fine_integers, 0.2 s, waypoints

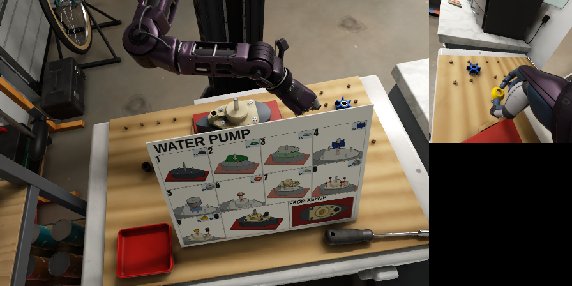R 500 -43 89, -15 25 -96, 86 52 0, 13, tips 14 20 91, 15 55 92, 5 38 53, -9 34 48, -18 34 44. Base. Camera 846 -350 737, -46 8 -88, 37 92 -11
50017,-4256,8918,-14124,-25003,-2108,1331,1428,2044,9125,1497,5500,9236,511,3770,5305,-866,3449,4761,-1805,3430,4356,0,0,0

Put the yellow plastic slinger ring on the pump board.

52351,3084,3642,-14059,-25028,-2120,0,1412,2539,8825,1644,4494,8780,512,3721,5325,-884,3467,4738,-1770,3430,4351,-8,-71,-4
